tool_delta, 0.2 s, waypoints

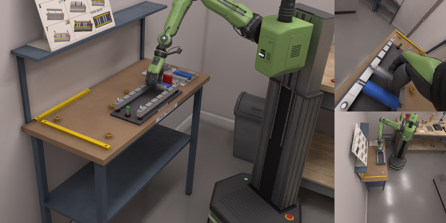R -5 896 1860, 4 100 5, -48 6 -88, 22, tips 15 28 124, 22 65 125, 4 65 125, -13 65 122. Base. Camera 964, 2 49 87, 100 -5 0

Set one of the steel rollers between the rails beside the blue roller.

R500501507505499501485t501529489i498485495m501492497r500495498 B500500500
